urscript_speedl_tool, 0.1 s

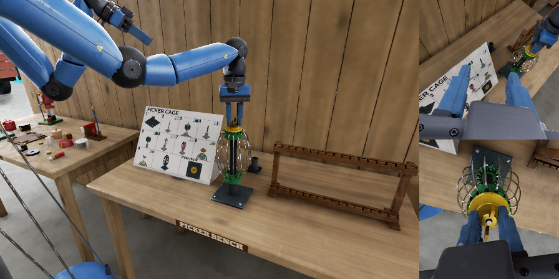R 75 255 737, 0 100 0, 100 0 1, 25. L -219 -6 886, 78 61 14, 18 0 -98, 49. Base. Camera 1309, -1 40 92, 100 3 0

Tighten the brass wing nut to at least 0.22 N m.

speedl(in_tool([0.000, 0.000, 0.000, 0.00, 0.00, 0.00]), a=5) # right
rq_move(202) # right
speedl(in_tool([0.000, 0.000, 0.000, 0.00, 0.00, 0.00]), a=5) # left
rq_move(123) # left
set_base([0.000, 0.000, 0.00])
